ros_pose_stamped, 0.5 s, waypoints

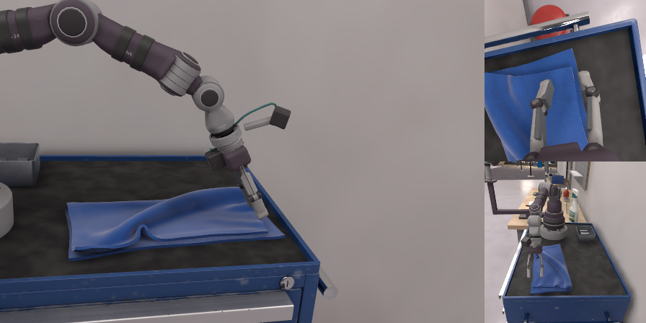R 437 -68 58, 46 3 -89, 5 -100 0, 32. Camera 191 -778 386, 28 90 -33, 96 -26 9
pose: {position: {x: 0.4365, y: -0.0677, z: 0.0584}, orientation: {x: -0.971, y: -0.026, z: -0.239, w: 0.007}}
gripper: {position: 0.0315}

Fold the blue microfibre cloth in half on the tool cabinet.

pose: {position: {x: 0.4404, y: -0.0658, z: 0.0298}, orientation: {x: -0.969, y: -0.027, z: -0.247, w: 0.005}}
